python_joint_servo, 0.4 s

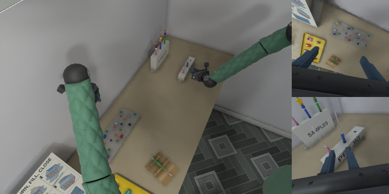R joints 45 90 -95 104 -15 -60 -41, 544 -852 95, 61 -69 -39, -77 -64 -8, 28. L joints 71 0 -51 70 56 -116 55, 888 -149 422, 0 0 -100, 0 -100 0, 110. Torso joints 836. Base. Camera 501 206 1123, 22 -56 -80, -94 -33 -2
right.servo_j([0.789, 1.578, -1.659, 1.815, -0.266, -1.042, -0.724])
right.gripper.move(0.028)
left.servo_j([1.245, 0.002, -0.898, 1.220, 0.970, -2.024, 0.957])
left.gripper.move(0.110)
torso.move(0.836)
base.move(0.000, 0.000, 0.000)

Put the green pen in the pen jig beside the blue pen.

right.servo_j([0.818, 1.545, -1.594, 1.951, 0.080, -1.266, -0.765])
left.servo_j([1.245, 0.001, -0.898, 1.220, 0.970, -2.025, 0.958])
